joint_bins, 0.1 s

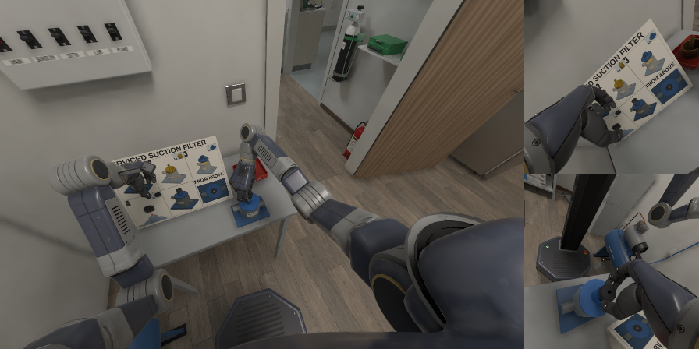R joints -1 54 -26 42 52 -113 -119, 495 -59 147, 0 0 -100, -82 58 0, 27, tips 15 24 124, 24 67 125, 6 65 125, -10 43 56, -22 42 51. L joints 8 30 3 105 5 -99 -8, 522 250 266, 0 0 -100, -100 0 0, 44, tips 15 -18 124, 23 -76 125, 6 -77 125, -10 -41 66, -21 -39 59. Torso joints 694. Base. Camera 108 -18 749, 61 -16 -78, -25 -97 0

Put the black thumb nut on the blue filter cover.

134 114 137 151 126 139 162 33 128 129 127 128 127 127 128 128 128 128 128 128 128 128 128 128 128 128 128 128 128 128 117 128 128 128 128 128 128 128 128 128 128 128 128 128 128 128 128 128 128 128
